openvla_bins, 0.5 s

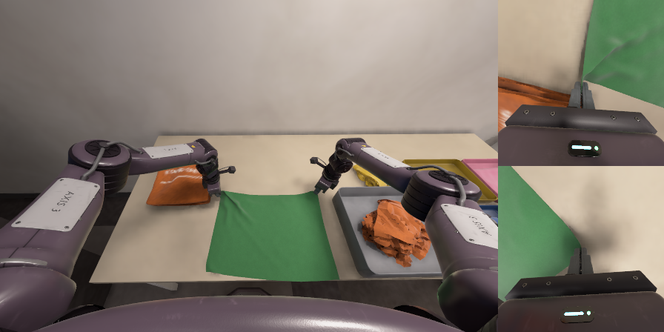R 316 118 830, -14 63 76, 61 -55 57, 1. L -142 127 822, 7 64 77, 18 75 -64, 2. Base. Head 0 50. Camera 762, 0 -64 -77

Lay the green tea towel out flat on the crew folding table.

126 133 145 125 154 133 0 128 136 141 127 111 124 0 128 128 128 128 128
